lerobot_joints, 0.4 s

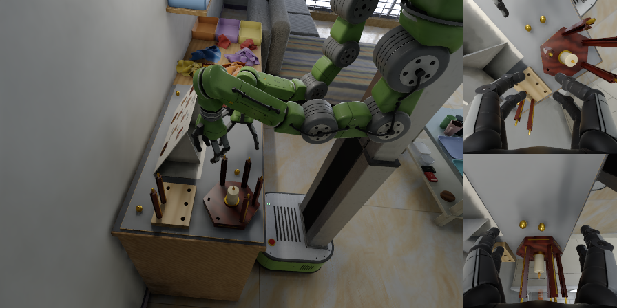R joints -18 -9 19 99 161 122 -16, 407 13 925, 2 43 -90, -100 4 0, 126, tips 19 -74 147, 18 74 147, -18 74 147, -18 -74 147. L joints -2 -11 78 47 118 150 76, 511 186 1050, 0 0 -100, -73 68 0, 47, tips 18 31 147, 18 -31 146, -18 -31 146, -18 31 147. Torso joints 828. Base. Camera 475 736 1645, -4 -68 -74, -100 -3 8
{"right_j1.pos": -17.9, "right_j2.pos": -9.5, "right_j3.pos": 19.1, "right_j4.pos": 99.4, "right_j5.pos": 161.5, "right_j6.pos": 122.5, "right_j7.pos": -16.4, "right_grip.pos": 100, "right_thumb_x.pos": 18.7, "right_thumb_y.pos": -73.7, "right_thumb_z.pos": 146.8, "right_index_x.pos": 18.4, "right_index_y.pos": 74.3, "right_index_z.pos": 146.7, "right_middle_x.pos": -18.4, "right_middle_y.pos": 74.0, "right_middle_z.pos": 146.7, "right_ring_x.pos": -18.4, "right_ring_y.pos": -73.8, "right_ring_z.pos": 146.5, "left_j1.pos": -1.6, "left_j2.pos": -11.4, "left_j3.pos": 77.6, "left_j4.pos": 47.4, "left_j5.pos": 117.8, "left_j6.pos": 150.5, "left_j7.pos": 76.2, "left_grip.pos": 37, "left_thumb_x.pos": 18.4, "left_thumb_y.pos": 31.5, "left_thumb_z.pos": 146.6, "left_index_x.pos": 18.4, "left_index_y.pos": -31.3, "left_index_z.pos": 146.3, "left_middle_x.pos": -18.4, "left_middle_y.pos": -31.3, "left_middle_z.pos": 146.4, "left_ring_x.pos": -18.4, "left_ring_y.pos": 31.2, "left_ring_z.pos": 146.6, "t1.pos": 827.5, "forward.pos": 0.0, "left.pos": 0.0, "turn_left.pos": 0.0}

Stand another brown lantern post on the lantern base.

{"right_j1.pos": -17.9, "right_j2.pos": -9.5, "right_j3.pos": 19.1, "right_j4.pos": 99.4, "right_j5.pos": 161.5, "right_j6.pos": 122.6, "right_j7.pos": -16.4, "right_grip.pos": 100, "right_thumb_x.pos": 18.7, "right_thumb_y.pos": -73.7, "right_thumb_z.pos": 146.8, "right_index_x.pos": 18.4, "right_index_y.pos": 73.9, "right_index_z.pos": 146.7, "right_middle_x.pos": -18.4, "right_middle_y.pos": 73.9, "right_middle_z.pos": 146.8, "right_ring_x.pos": -18.4, "right_ring_y.pos": -74.5, "right_ring_z.pos": 146.5, "left_j1.pos": 1.9, "left_j2.pos": 8.0, "left_j3.pos": 61.7, "left_j4.pos": 43.4, "left_j5.pos": 119.6, "left_j6.pos": 148.5, "left_j7.pos": 91.4, "left_grip.pos": 37, "left_thumb_x.pos": 18.4, "left_thumb_y.pos": 31.3, "left_thumb_z.pos": 146.6, "left_index_x.pos": 18.4, "left_index_y.pos": -31.2, "left_index_z.pos": 146.3, "left_middle_x.pos": -18.4, "left_middle_y.pos": -31.2, "left_middle_z.pos": 146.1, "left_ring_x.pos": -18.4, "left_ring_y.pos": 31.1, "left_ring_z.pos": 146.3, "t1.pos": 827.7, "forward.pos": 0.1, "left.pos": -0.1, "turn_left.pos": 0.0}
